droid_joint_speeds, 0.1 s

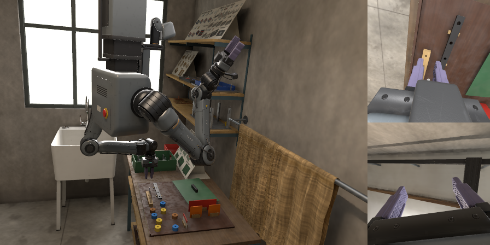R joints 42 7 -21 136 49 -5 -39, 394 -308 963, 26 -46 85, 53 80 27, 94. L joints -23 6 -12 114 23 -91 63, 288 223 130, 0 1 -100, 96 -29 0, 24. Torso joints 666. Base. Camera -490 -1187 914, 57 79 -25, 82 -57 8

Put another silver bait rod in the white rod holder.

[0.00, 0.00, 0.00, 0.00, 0.00, 0.00, 0.00, 0.00, 0.03, 0.26, -0.68, -0.04, 0.16, 0.11, 0.56, 0.75, 0.000, 0.000, 0.000, 0.00]
